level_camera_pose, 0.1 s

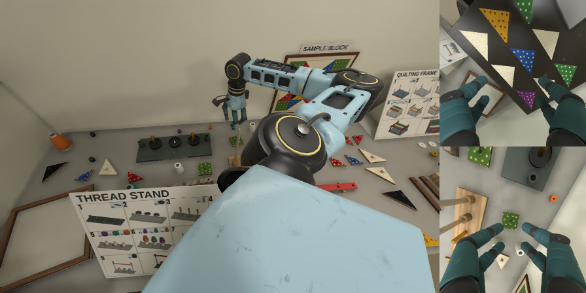R 57 488 519, -1 100 0, -44 -1 90, 28, tips 18 -22 131, 19 22 131, -19 21 131, -19 -22 131. L -482 321 -188, 0 100 0, -55 0 -83, 80, tips 18 48 131, 19 -48 131, -19 -49 131, -19 48 131. Base. Head -64 52. Camera 634, 0 79 61, 100 0 0
R514622380499600500456499590028t500500500i500500500m500500500r500500500 L379580203500600500445500417080t500500500i500500500m500500500r500500500 B500500500 E500500

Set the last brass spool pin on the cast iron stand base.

R528622380500600500438500578028i500499500 L379580203500600500445500417081
